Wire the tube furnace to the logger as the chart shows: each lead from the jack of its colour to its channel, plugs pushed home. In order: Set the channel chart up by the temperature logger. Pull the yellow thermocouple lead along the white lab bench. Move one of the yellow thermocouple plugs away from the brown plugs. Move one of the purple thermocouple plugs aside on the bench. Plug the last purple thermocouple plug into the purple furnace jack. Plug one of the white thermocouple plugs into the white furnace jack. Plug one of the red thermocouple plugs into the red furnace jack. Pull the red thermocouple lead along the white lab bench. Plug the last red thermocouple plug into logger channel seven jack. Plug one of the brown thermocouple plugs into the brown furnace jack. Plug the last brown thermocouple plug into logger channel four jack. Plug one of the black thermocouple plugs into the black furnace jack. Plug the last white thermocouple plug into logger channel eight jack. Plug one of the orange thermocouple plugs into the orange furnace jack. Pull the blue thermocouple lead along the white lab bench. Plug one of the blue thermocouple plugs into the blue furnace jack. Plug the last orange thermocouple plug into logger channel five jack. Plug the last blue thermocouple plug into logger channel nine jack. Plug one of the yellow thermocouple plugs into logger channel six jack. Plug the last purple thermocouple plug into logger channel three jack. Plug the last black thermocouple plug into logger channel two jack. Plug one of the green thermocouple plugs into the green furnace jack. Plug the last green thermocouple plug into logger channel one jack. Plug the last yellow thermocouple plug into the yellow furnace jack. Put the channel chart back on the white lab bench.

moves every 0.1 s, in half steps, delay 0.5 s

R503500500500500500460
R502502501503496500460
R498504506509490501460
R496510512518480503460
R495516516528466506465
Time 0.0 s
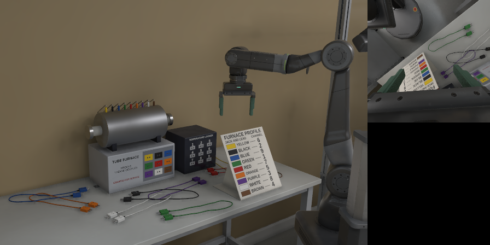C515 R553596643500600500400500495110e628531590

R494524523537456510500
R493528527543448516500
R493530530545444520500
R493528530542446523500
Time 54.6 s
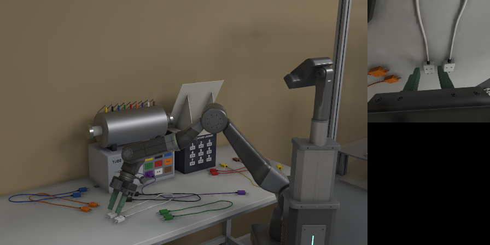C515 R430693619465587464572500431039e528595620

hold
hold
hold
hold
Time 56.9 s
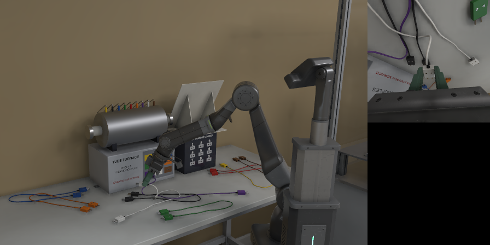C515 R463675657451587506487499401024e563570624

R506542583501540498500
R483536562502522501500
R475524541
R481510526500502500500
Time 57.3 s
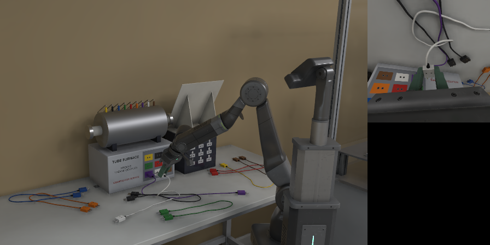C515 R479675681461587531437499423024e566570628

R492502511
hold
hold
hold
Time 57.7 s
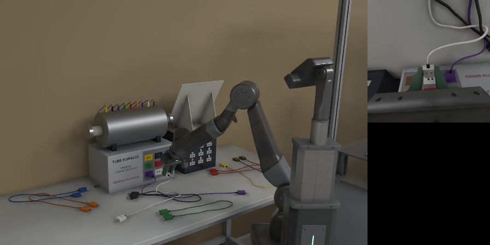C515 R479683697471587540419499442024e556575635

hold
hold
R501498498
hold
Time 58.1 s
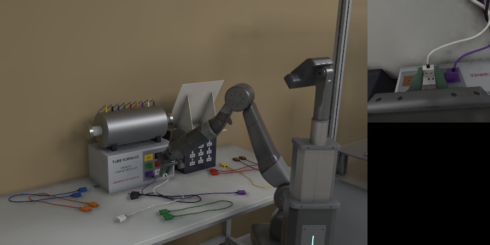C515 R477684699471587540419499442024e555576636

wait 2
R500498500
R498500503
R496500505500502500500
R495500506
R493500507
R493500507
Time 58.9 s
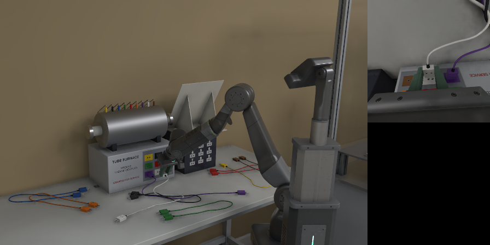C515 R477684699471587540419499442024e555576635

R493498510502500501500
R492498511
R492498511
R492498511
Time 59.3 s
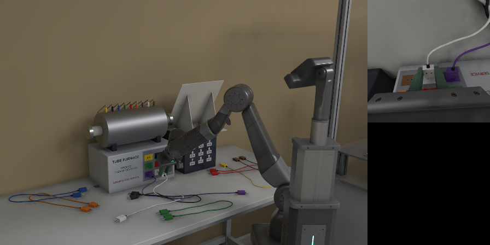C515 R476684700471587540418499442024e554577636

R492498511
R488498516
R486498519
R485496521
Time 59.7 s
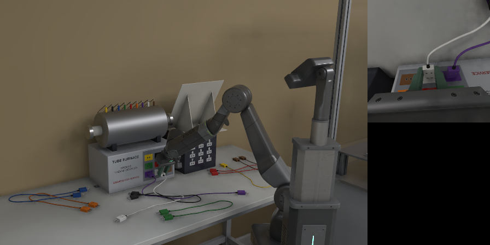C515 R475684702472587540418500443024e552578637

R486498519
hold
hold
hold
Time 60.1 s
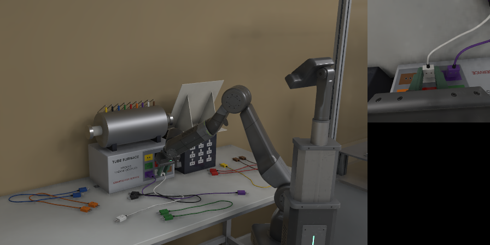C515 R474684703472588539418500443024e552579638

R498500503
R504502495
R505500494
hold
hold
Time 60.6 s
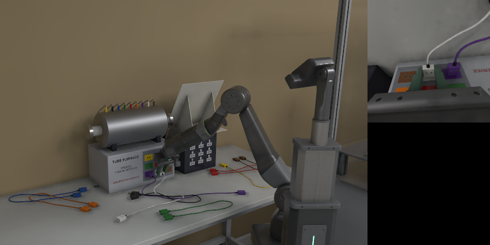C515 R474684703472588539418500443024e551579638

R503498500500500500500
hold
hold
hold
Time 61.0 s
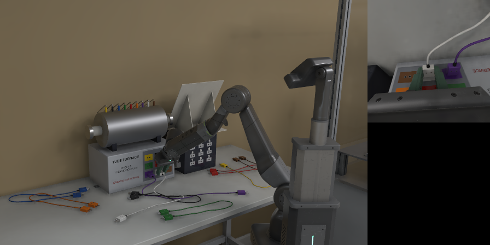C515 R474684703471587541418500443024e552579638

hold
hold
hold
hold
R503498500500500500515
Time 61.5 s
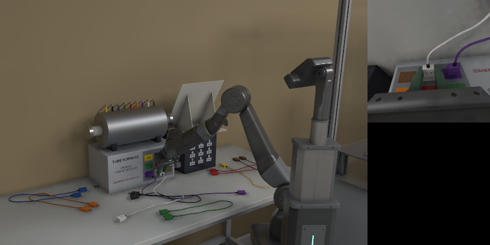C515 R474684703471587541418500442024e552579638

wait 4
R501498498
R502496497
R507486493500498500500
R517474490500494500500
R535460493500486500500
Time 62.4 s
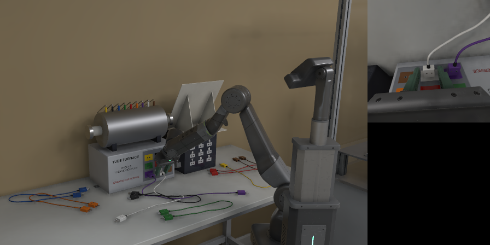C515 R474684703471587541418500443039e552579638

R555456503500478500500
R574462517500468500500
R587476526500462500500
R590484535500462500500
R588490539500462500500
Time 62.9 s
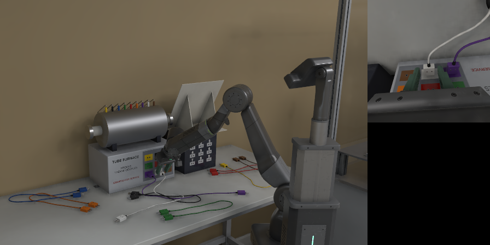C515 R476680702470587540420500440039e557575636

R587494540500462497500
R588496542501462498500
R596500545501460498500
R604502548500456500500
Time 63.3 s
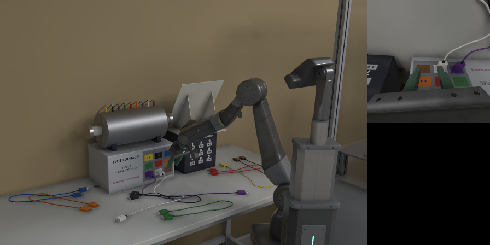C515 R492674706461586532437499423039e572569636

R613504549500452500500
R613506549501452498500
R606514544501452498500
R590524540500454500500
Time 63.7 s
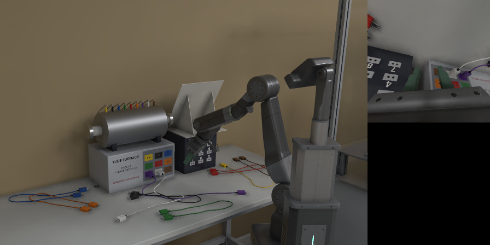C515 R511673715454586520460500408039e581567641

R561534529500462500500
R533538516501472498500
R511530505501482498500
R502520501
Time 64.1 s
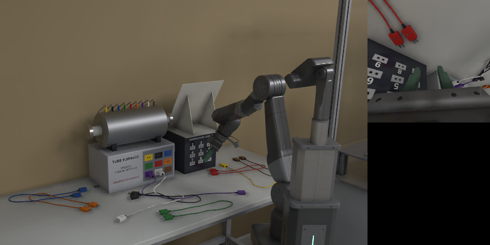C515 R534674725450586504493500400039e588570652

R498510499500498500500
hold
hold
R501498498500500500497
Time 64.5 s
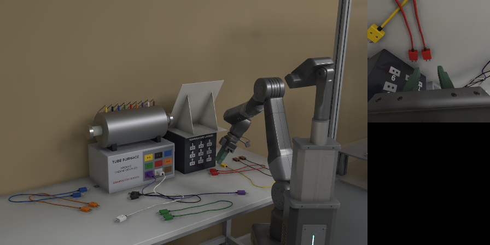C515 R545681731451586491518500402039e588574663

R500504497
R495512496
R491526496501498498507
R491536496
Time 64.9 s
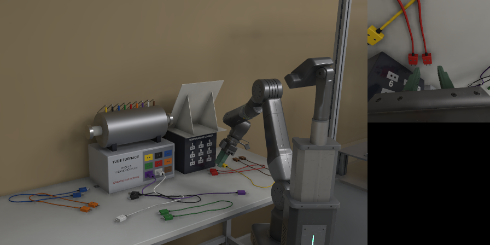C515 R545683731451586490520500402039e587575664

R492538494
R492532494
R494522495
R495512496
hold
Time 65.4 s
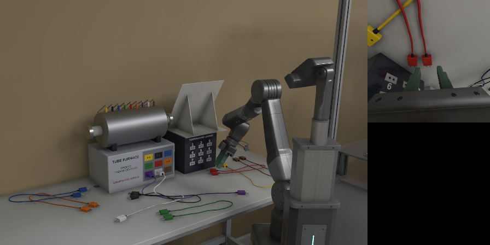C515 R543687731451587489521500402036e585577667

hold
R503498500500500500464
hold
hold
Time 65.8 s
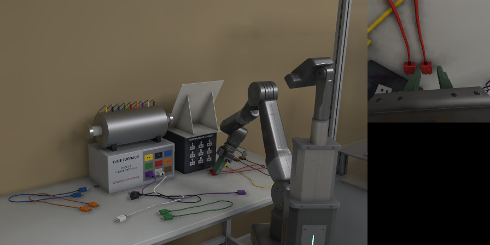C515 R541694730452587489521500402036e584579669

hold
hold
hold
hold
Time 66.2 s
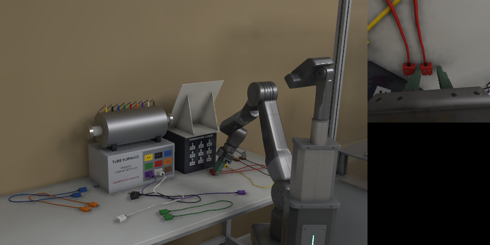C515 R541694730452587489521500402036e584579669

hold
R503488500
R507474500500502500500
R510448500502506501500
R508428496502510501500
R479420478500524500500
